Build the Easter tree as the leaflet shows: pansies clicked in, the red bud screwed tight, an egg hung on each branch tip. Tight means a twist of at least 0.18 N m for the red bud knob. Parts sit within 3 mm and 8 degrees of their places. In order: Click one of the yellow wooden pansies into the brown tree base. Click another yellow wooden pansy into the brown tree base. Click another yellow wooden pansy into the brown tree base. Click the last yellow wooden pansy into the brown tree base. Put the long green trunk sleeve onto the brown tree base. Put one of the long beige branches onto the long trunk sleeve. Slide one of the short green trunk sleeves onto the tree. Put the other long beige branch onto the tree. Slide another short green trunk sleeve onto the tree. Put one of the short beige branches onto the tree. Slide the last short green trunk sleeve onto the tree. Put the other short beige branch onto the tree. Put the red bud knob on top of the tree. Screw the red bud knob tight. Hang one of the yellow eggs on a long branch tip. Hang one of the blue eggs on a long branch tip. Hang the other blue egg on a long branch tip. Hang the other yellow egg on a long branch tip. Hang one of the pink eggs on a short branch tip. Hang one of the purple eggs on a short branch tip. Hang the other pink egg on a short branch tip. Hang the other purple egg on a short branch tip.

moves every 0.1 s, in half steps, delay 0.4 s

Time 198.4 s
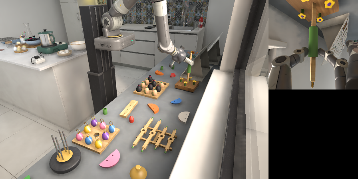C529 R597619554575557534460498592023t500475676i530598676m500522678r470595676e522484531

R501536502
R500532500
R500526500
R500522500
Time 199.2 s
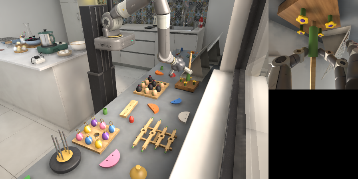C529 R597635554575557534460498592023t500475676i530598676m500522678r470595676e529498526

hold
hold
hold
R500502500
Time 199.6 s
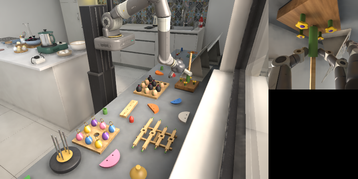C529 R597637554575557534460498592023t500475676i530598676m500522678r470595676e530500526

R500504500
R500506500
R500506500
R500504500
R500502500
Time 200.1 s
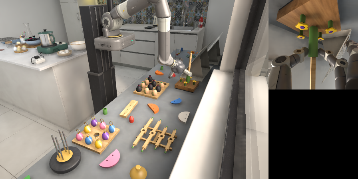C529 R597638554575557534460498592023t500475676i530598676m500522678r470595676e530501526

R500502500
hold
hold
hold
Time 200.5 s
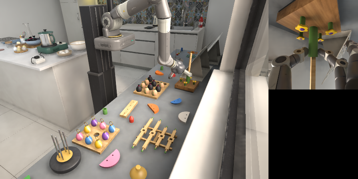C529 R597639554575557534460498592023t500475676i530598676m500522678r470595676e531502525

Rt500503499m500496499
Rt500501500m500499500
Rt500498500m500501500
Rt500497500m500503500
Rt500496500m500504500
Rt500492500i500508496m500508500r500508496
Rt500494500i500516491m500506500r500517491
Rt500496500i500516490r500517490
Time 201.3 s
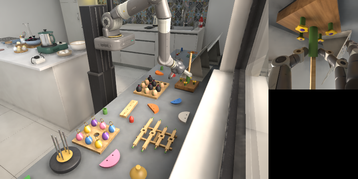C529 R597639554575557534460498592027t500474676i530598676m500524679r470595676e531502525

Ri500512492r500516489
Ri500506495r500513490
Ri500507495r500512491
hold
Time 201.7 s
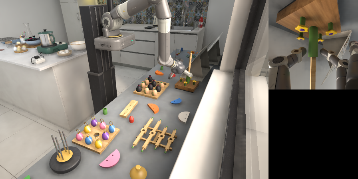C529 R597639554575557534460498592039t500467676i530611668m500530679r470609669e531502525

Ri500505496r500504496
Ri500505496
Ri500505496r500501499
R497498500i500505496r500505496
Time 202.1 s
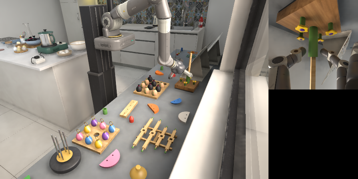C529 R597639554575557534460498592040t500467676i530615665m500531679r470623658e531502525

R493494498i500505495r500505496
R485488493i500505496r500503497
R477480489
R471472484i500503497
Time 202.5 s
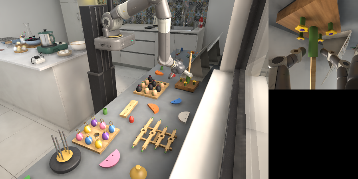C529 R597639554575557534460498592040t500467676i530620661m500531679r470622659e531502525

R463468477500502503500i500504496r500503497
R452466466499506506500
R444466452497510512500
R440468440496514518500
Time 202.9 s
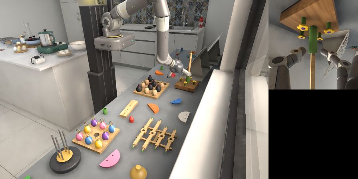C529 R593635552575557533460498592040t500467676i530622660m500531679r470622659e527497524

R440472435495518521500
R439476431497520522500
R438476429498520524500
R439478431498524524500r500503497
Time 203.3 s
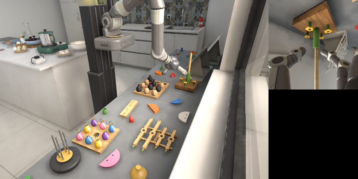C529 R581628542572564527468497595040t500467676i530621660m500531679r470623659e519485525

R442482431497528522500
R450488435500530520500
R458494436503532518500
R466498441505532516500
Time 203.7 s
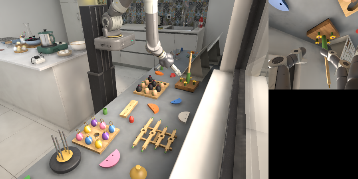C529 R566623526563576514484495599040t500467676i530621660m500531679r470623659e508473529

R471502447505534514500
R474504455506534511500
R475504456506534511500
R475506456506534511500
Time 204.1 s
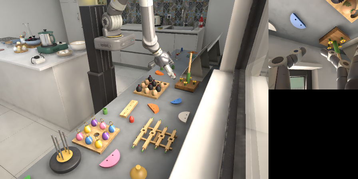C529 R556621512554584502509492599040t500467676i530621660m500531679r470622659e502467531

R476506458507534510500
R478506459506536508500
R478504459504536509500
R478504459506534511500
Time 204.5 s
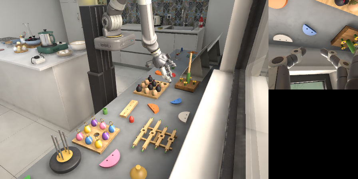C529 R549623501546588492538489592040t500467676i530621660m500531679r470622659e500467530

R477502455507534510500
R476502453507534510500
R474506455507534510500
R477506455507534510500
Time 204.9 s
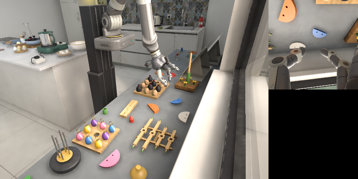C529 R545624493538591486559488580040t500467676i530621660m500531679r470622659e497467528

R478506457507534510500
R477506455506532508500
R476506458506532508500
R476506458506534508500
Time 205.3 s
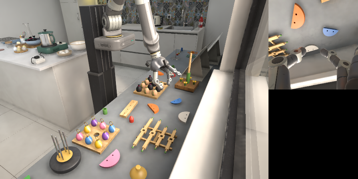C529 R539625483527595483579489560040t500467676i530621660m500531679r470622659e489468520

R477508455506534508500
R474514455508534507500
R474516455509534506500
R474520455508534504500
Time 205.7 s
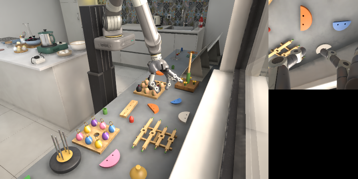C529 R533626473516597482592492538040t500467676i530621660m500531679r470622659e484472513

R472524451507536502500
R470528450506536501500
R468530449506534501500
R469530451507534500500
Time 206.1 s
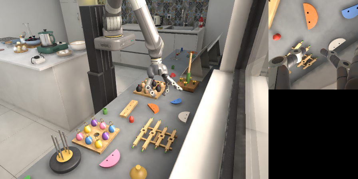C529 R527630463508599485599494511040t500467676i530621660m500531679r470622659e481478506

R472526451506532498500
R475526456506530498500
R474524462504526499500
R478524467504522499500
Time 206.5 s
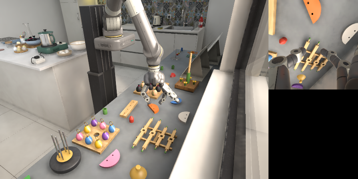C529 R520636453503599489599495484040t500467676i530621660m500531679r470622659e478486499

R481522471504520499500
R485518476503516500500
R489512481500512500500
R492508486502510499500
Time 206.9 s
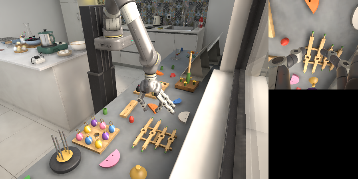C529 R514642444502600493593495464040t500467676i530621660m500531679r470622659e474493493

R494506489502508499500e488512491
Re494506495
R499502498
hold
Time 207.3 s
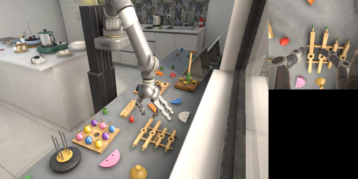C529 R512645440502600495589496454040t500467676i530621660m500531679r470622659e473498491

hold
Ri500503497
Rt500491503i500499501m500509502r500499501
Rt500473506i500490508m500526505r500488509
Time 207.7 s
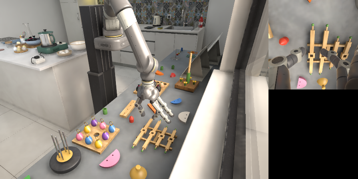C529 R511646439502600495588496452040t500467676i530621660m500531679r470622659e472498490

Rt500453503i500479513m500547502r500477515
Rt500448498i500473515m500549498r500477515
Rt500464495m500533495r500480510
Ri500489505m500519496r500487506
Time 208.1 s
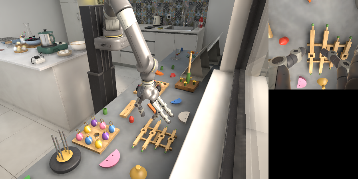C529 R511646439502600495588496452056t500460679i530618663m500539681r470620661e472498490

Rt500489496m500508498
Ri500498501
Rt500500498i500495500m500496499r500495500
R501502502t500511499i500487500m500488499r500487500
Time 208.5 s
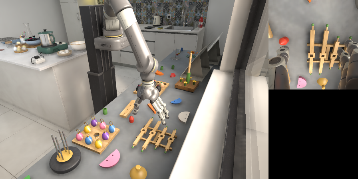C529 R511646439502600495588496452150t500413678i530593677m500586679r470594677e472498490

R500504503
R498506501t500510500i500489500m500489500r500489500
R498510501t500508500i500489500m500488500r500489500
R500514500t500507500i500488500m500487500r500489500
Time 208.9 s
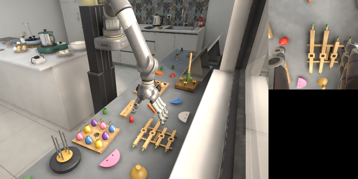C529 R511646439502600495588496452150t500412677i530585678m500585679r470586679e472499490

R501516502t500506500i500489500m500488500r500489500
R501516502t500507500i500489500m500488500r500489500
R498516501t500507500i500488500m500488500r500489500
R498518501t500508499i500488500m500488500r500489500
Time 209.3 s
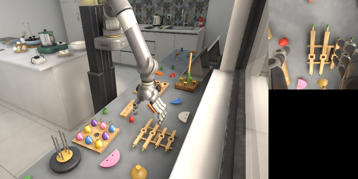C529 R511648439502600495588496452123t500423676i530571678m500570678r470571678e473500489

R500518503t500509499i500488500m500488500r500489500
R500516503t500510499i500488500m500488500r500488500
R500516503t500510500i500488500m500488500r500488500
R501514502t500511500i500488500m500488500r500488500
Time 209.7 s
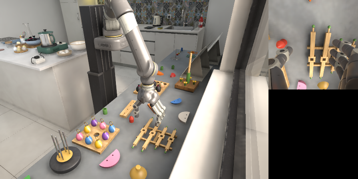C529 R511652439502600495588496452102t500431676i530557678m500556678r470558678e474503488

R500510500t500511500i500488500m500488500r500488500
R500506500t500511500i500488500m500488500r500488500
R500504500t500512500i500488500m500488500r500488500
Rt500512500i500487500m500488500r500487500
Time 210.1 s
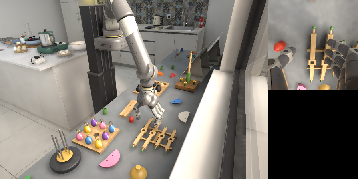C529 R511655440502600495588496452078t500441676i530543678m500542678r470544678e475505487

Rt500512500i500494500m500495500r500488500
Rt500512500i500494500m500495500r500494500
Rt500512500i500496500m500497500r500496500
Rt500512500
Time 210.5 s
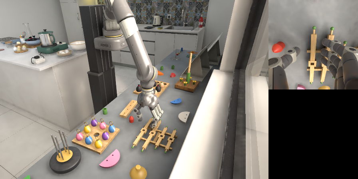C529 R511656440502600495588496452051t500454676i530529678m500528678r470530678e475506487

Ri500499500m500499500
Rt500502499i500498499m500498499r500498499
Rt500501500i500499500m500499500r500499500
Rt500501500
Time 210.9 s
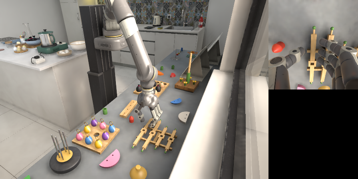C529 R511656440502600495588496452033t500467676i530523678m500523678r470523678e475506487

R500502500t500505499i500498500m500498500r500498500
R498504501t500509498i500496499m500496499r500496499
R500508503t500503500i500501500m500501500r500501500
R500512503t500501500i500500499m500500499r500500499
R500514500t500499501i500503500m500503500r500503500
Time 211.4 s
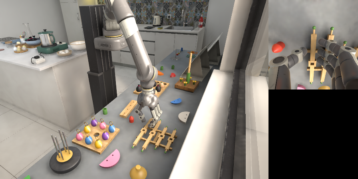C529 R511657440502600495588496452027t500471676i530522678m500522678r470522678e475506487

R500514500
R498510501m500501501
R498506501
R500504500
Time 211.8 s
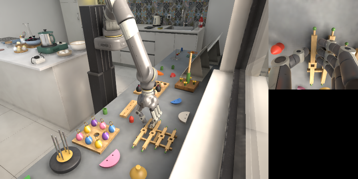C529 R511659440502600495588496452023t500475675i530521677m500521677r470521677e475508487

R502504499
hold
hold
Rm500499500
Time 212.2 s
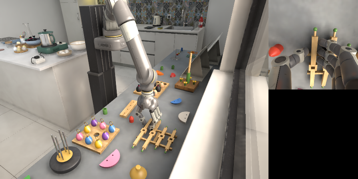C529 R511661440502600495588496452024t500475676i530522678m500522678r470523678e476509486

Rt500504500i500496500m500495500r500496500
hold
Rt500504500m500495500
Rt500504500i500496500m500495500r500496500
Rt500504501i500496501m500495500r500496501
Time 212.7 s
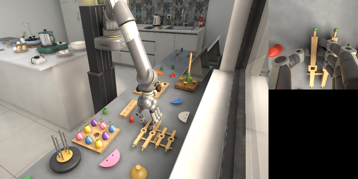C529 R511661440502600495588496452023t500475676i530522678m500521678r470522678e476509486

Rt500504501m500498500
Rt500499500i500496500m500500499r500495500
Ri500498499m500500499r500500499
Rt500506498i500497499m500495499r500497499
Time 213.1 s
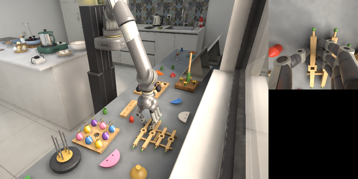C529 R511661440502600495588496452013t500480676i530517678m500516679r470518678e476509486

Rt500512496i500496498m500493498r500496498
Rt500515495i500495498m500492498r500494498
R500498500r500493498
R500496500i500494498
R499494498
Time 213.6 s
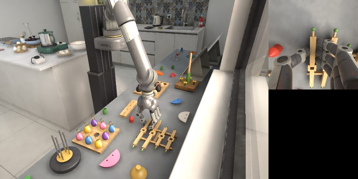C529 R511661440502600495588496452012t500480676i530515678m500515678r470516678e476509486

R499490498m500492497
R500486500
R500482500
R500480500
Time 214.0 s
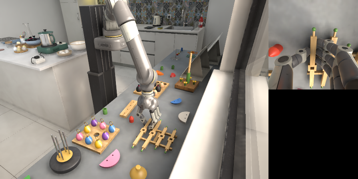C529 R511660440502600495588496452011t500481676i530515678m500515678r470516678e475509486

R500480500
R501484502
hold
hold
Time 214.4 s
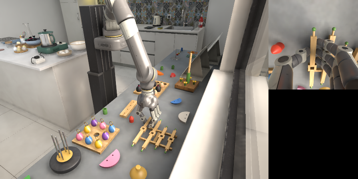C529 R511657440502600495588495452011t500481676i530515678m500515678r470516678e475506487

hold
R500498500
R501492502
R502486503
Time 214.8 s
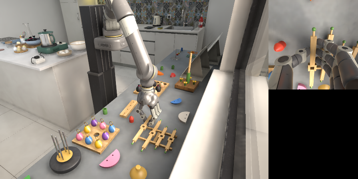C529 R511655440502600495588496452011t500481676i530515678m500515678r470516678e475504488

R503474508
R504462509
R507448512
R510438517
R516428525501498502500e493444530
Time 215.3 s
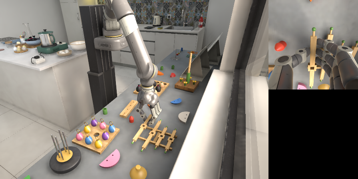C529 R511653441502600495588496452011t500481676i530515678m500515678r470516678e474502489

R523422535501494502500e494442536
R535428551500492500500e504442542
R543440565500490500500
R549448573500486500500
